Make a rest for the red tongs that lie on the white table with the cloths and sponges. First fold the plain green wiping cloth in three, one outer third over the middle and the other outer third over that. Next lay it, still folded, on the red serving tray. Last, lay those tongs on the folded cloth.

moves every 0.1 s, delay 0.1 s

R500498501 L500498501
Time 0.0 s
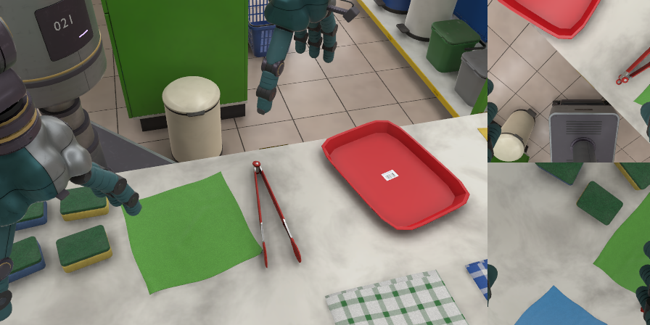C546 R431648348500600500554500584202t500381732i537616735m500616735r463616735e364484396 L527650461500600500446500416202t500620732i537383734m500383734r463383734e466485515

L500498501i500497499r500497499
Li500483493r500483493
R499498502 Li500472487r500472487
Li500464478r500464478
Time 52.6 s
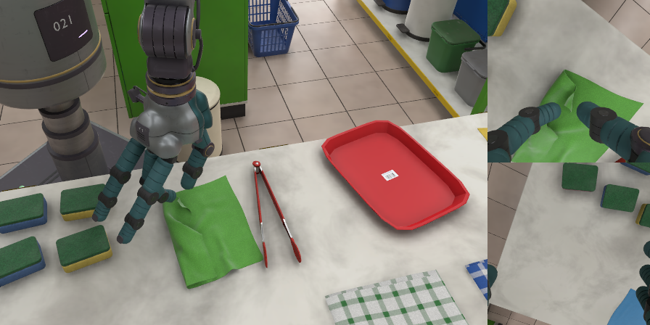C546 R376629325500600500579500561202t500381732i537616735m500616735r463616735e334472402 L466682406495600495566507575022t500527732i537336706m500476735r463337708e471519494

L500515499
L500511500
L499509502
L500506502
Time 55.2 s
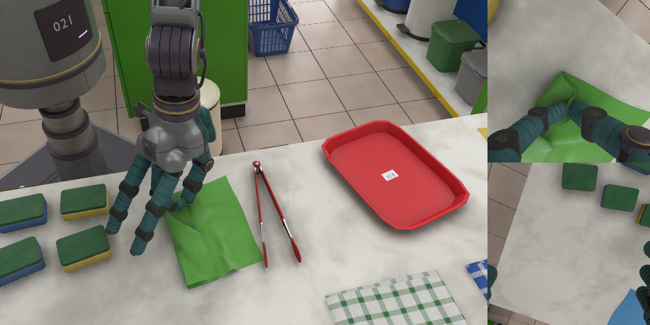C546 R376629325500600500579500561202t500381732i537616735m500616735r463616735e334472402 L468691406495600494565508576000t500515733i537348716m500488735r463348717e471525492

L500494505500497500500i500511507
L500490507500494500500i500510506r500505504
L500489510500492500500i500511506r500507504
L501491511500491500500i500510506
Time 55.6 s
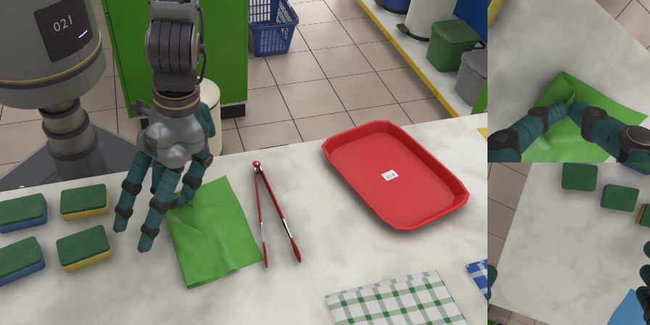C546 R376629325500600500579500561202t500381732i537616735m500616735r463616735e334472402 L468689407495600494560508579000t500515733i537361725m500488735r463357723e471523492

L500495512500489500500i500508504
L501497513501488500500i500506503r500505503
L501499514501488500500r500506503
L501499513501489500500i500504501e500497501
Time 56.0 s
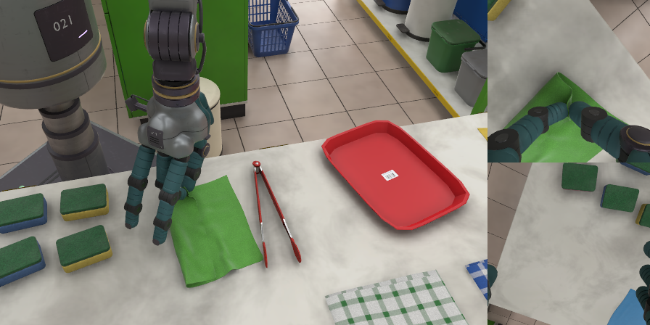C546 R376629325500600500579500561202t500381732i537616735m500616735r463616735e334472402 L468687412496600493547508588000t500515733i537371731m500488735r463365728e469517493

L501502511501490500500r500503501
L500504508501493500500i500503501r500503501
L500504505r500504501
L500500502500499500500r500504502
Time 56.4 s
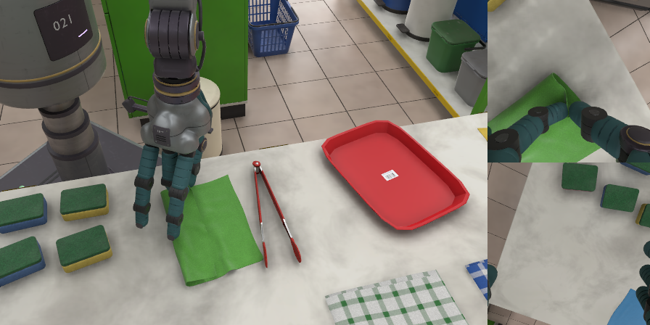C546 R376629325500600500579500561202t500381732i537616735m500616735r463616735e334471402 L469689415497600493536507593000t500515733i537375732m500488735r463371731e469516493

Lr500504501
hold
hold
hold
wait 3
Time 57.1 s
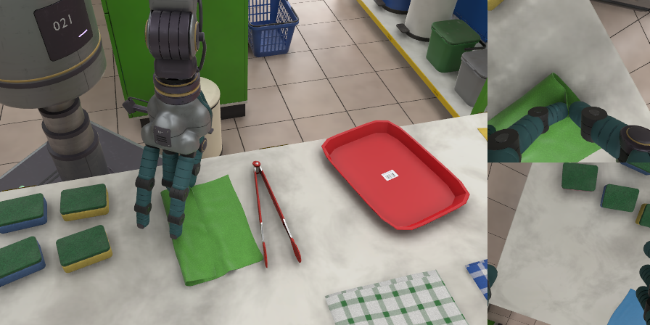C546 R376629325500600500579500561202t500381732i537616735m500616735r463616735e334471402 L469689415497600493535507593000t500515733i537376732m500488735r463376732e469516493

hold
L500500502t500476488i500496498m500536481r500496499
L500502503501500499500t500493494i500481490m500515491r500480490
L501502505t500512498i500472483m500490498r500473484
L501501506t500518499i500469480m500481499r500470480
L502499508t500520501i500477483m500479501r500478483
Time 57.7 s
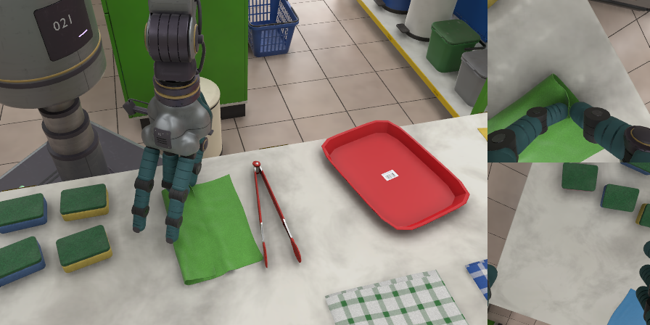C546 R376629325500600500579500561202t500381732i537616735m500616735r463616735e334471402 L469690416498600494535506593006t500519730i537353720m500485733r463354720e468516492

L502499509t500511501m500488501r500488491
L505498514i500497497m500497501r500495496
L507498521i500495495
L508495525
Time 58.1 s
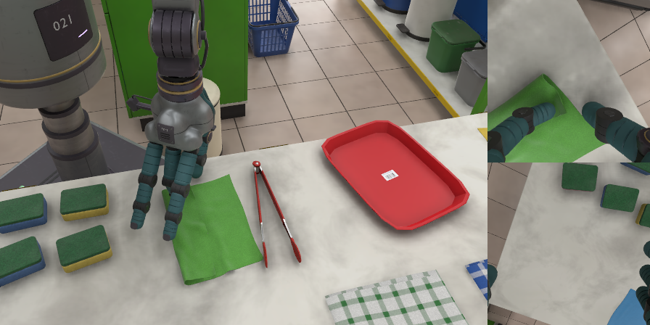C546 R376629325500600500579500561202t500381732i537616735m500616735r463616735e334471402 L471691420498600494536506593037t500534732i537340710m500468735r463336707e469515494

L508491523
L507484515
L506479507
L510479496502502500500
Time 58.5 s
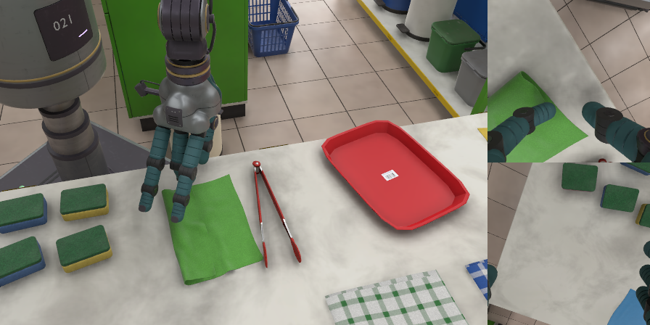C546 R376629325500600500579500561202t500381732i537616735m500616735r463616735e334471402 L474687428498600493536507593037t500534732i537339710m500469735r463336707e471510499

L515484490504504500500
L519489486504505499500
L520491485503506499500
L519492486502506499500
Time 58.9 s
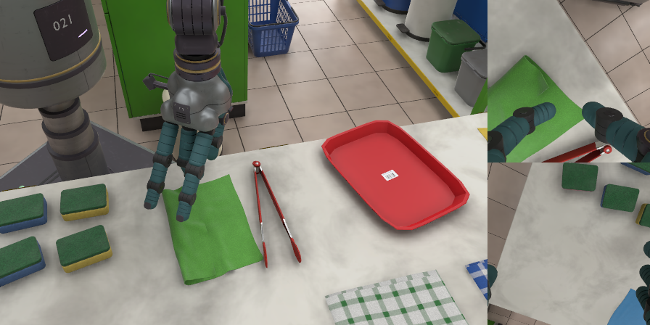C546 R376629325500600500579500561202t500381732i537616735m500616735r463616735e334472402 L480681424499600498541503591037t500534732i537339710m500469735r463336707e473510501

L517493488502504499500
L511495493501502498500
hold
hold
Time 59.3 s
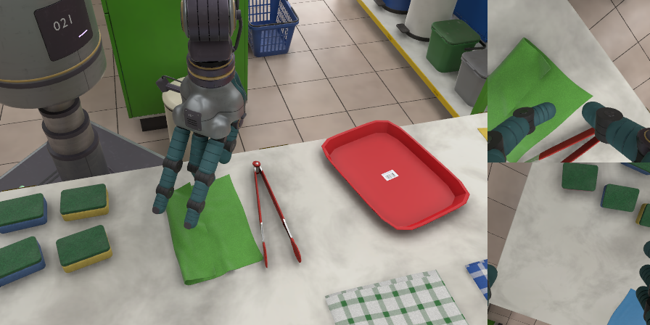C546 R376629325500600500579500561202t500381732i537616735m500616735r463616735e334471402 L486679419499600501546499589037t500534732i537339710m500469735r463336707e474515500

hold
hold
L501510501498500501500
L501521502497499502500
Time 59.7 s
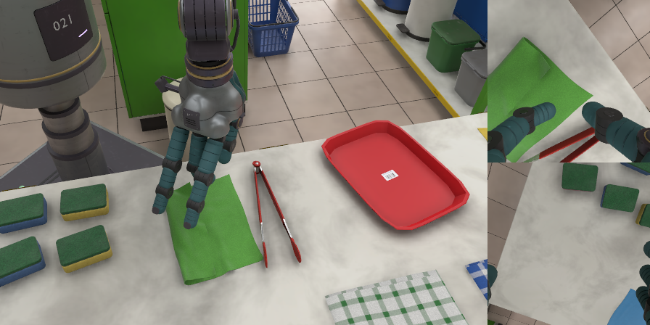C546 R376629325500600500579500561202t500381732i537616735m500616735r463616735e334471402 L486679419500600500546500589037t500534732i537339710m500469735r463336707e473514499

L501527503
L501522502497499501500
L499516501
L500511502
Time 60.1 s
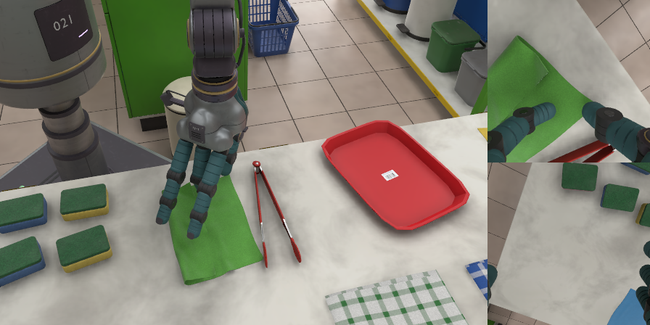C546 R376629325500600500579500561202t500381732i537616735m500616735r463616735e334471402 L486690419498600497545503589037t500534732i537339710m500469735r463336707e476521499

L499505502
L500501502
hold
hold
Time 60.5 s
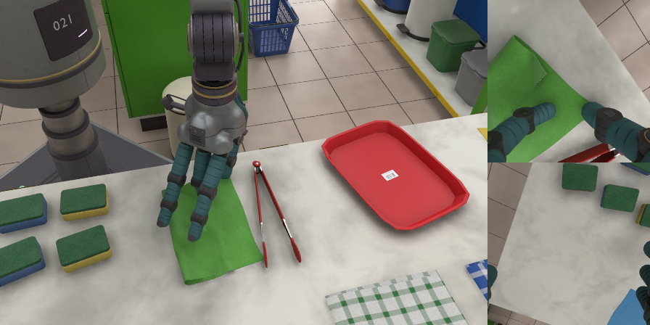C546 R376629325500600500579500561202t500381732i537616735m500616735r463616735e334471402 L486691419498600497545504589036t500533731i537339710m500469735r463336707e476523498

L499501500t500497501i500496497m500506500
L499501499
L498501498t500496501m500506500
L497502497t500495500m500506500
L497502497t500495500m500506500
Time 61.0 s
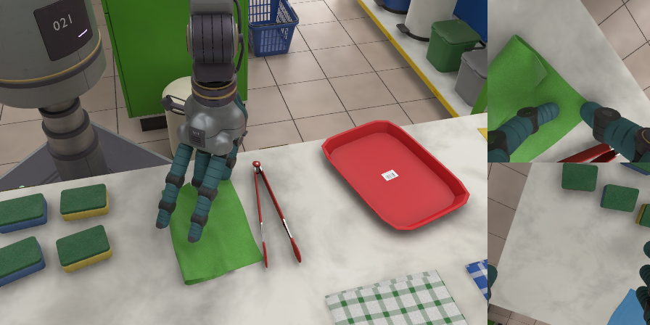C546 R376629325500600500579500561202t500381732i537616735m500616735r463616735e334471402 L486691419498600497545503589028t500531732i537336707m500475735r463336707e476523498

L497501497t500495500m500506500
L497501497499500500500t500496500m500506499
L496501497t500496501m500506500
L496501498t500496501m500505500
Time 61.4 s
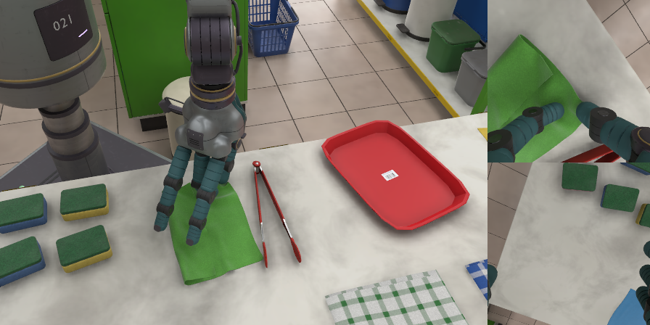C546 R376629325500600500579500561202t500381732i537616735m500616735r463616735e334472402 L485691417499600497545503589015t500525731i537336707m500482735r463336707e475523497

L497501498t500496500m500505500
Lt500495500m500506500
Lt500495500m500505500
Lm500505500
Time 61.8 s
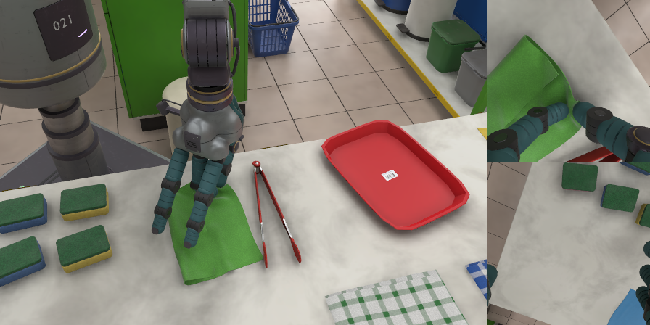C546 R376629325500600500579500561202t500381732i537616735m500616735r463616735e334471402 L484691416499600497545503589003t500520731i537336707m500488735r463336707e474524496

Lt500496501m500505500
Lt500496498i500501501m500509496r500501501
Lt500486494i500508507m500524488r500508507
Lt500476489i500510508m500537479r500510508
Lt500474488i500510508m500539477r500510508
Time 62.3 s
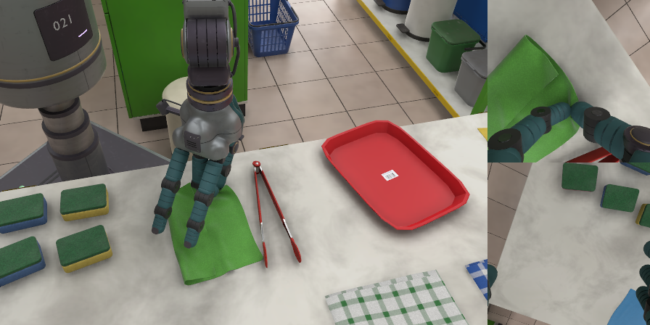C546 R376629325500600500579500561202t500381732i537616735m500616735r463616735e334471402 L484691416499600497545503589000t500517732i537338709m500491735r463338709e474524496

Lt500475488i500509507m500539478r500509507
L500499502t500484492i500503503m500528484r500503503
L500497502t500503497i500494495m500501494r500494495
L500494502t500519500i500488490m500478499r500488490
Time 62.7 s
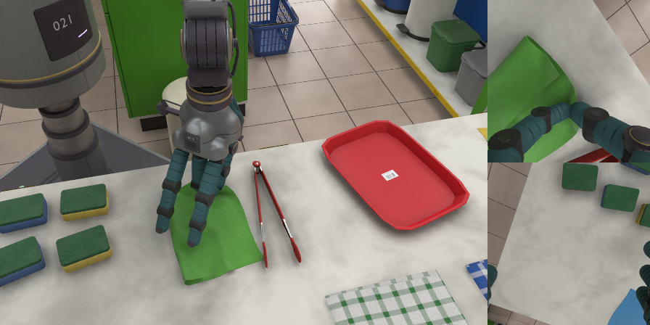C546 R376629325500600500579500561202t500381732i537616735m500616735r463616735e334471402 L484691416499600497545503589000t500516731i537349718m500491735r463349718e474524496

L500492503t500522501i500489490m500473500r500488490
L500491504t500519502i500493494m500475503
L501493504t500509501m500490501
L501494504
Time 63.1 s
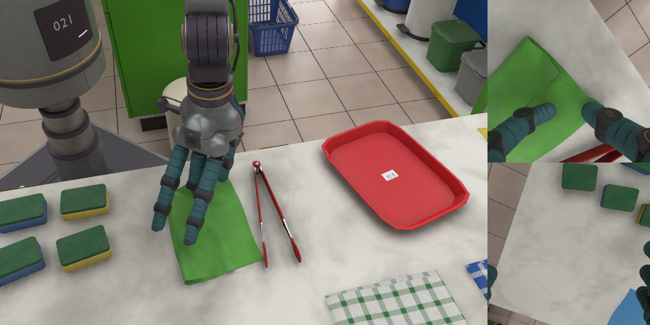C546 R376629325500600500579500561202t500381732i537616735m500616735r463616735e334471402 L484690416499600496545504589040t500535731i537337707m500467734r463336707e475522497

L501496503
hold
hold
hold
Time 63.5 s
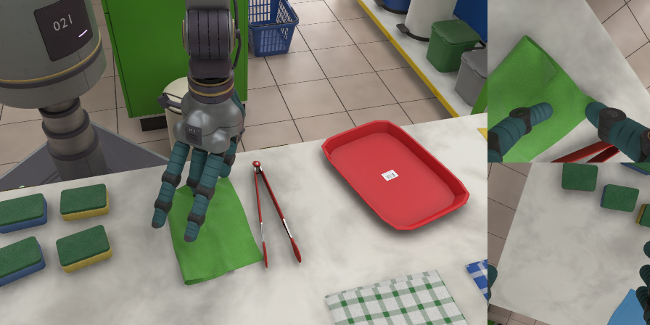C546 R376629325500600500579500561202t500381732i537616735m500616735r463616735e334471402 L485688417498600497545504589046t500538732i537336706m500464734r463335706e475521498

L500502502
L500505503
L501507504
L501506504
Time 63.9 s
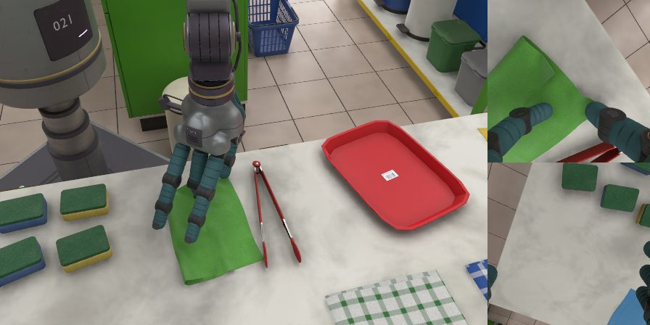C546 R376629325500600500579500561202t500381732i537616735m500616735r463616735e334471402 L485690417498600497545504589046t500538732i537336706m500464734r463335706e475522497

L501503503
hold
Lt500501501
hold
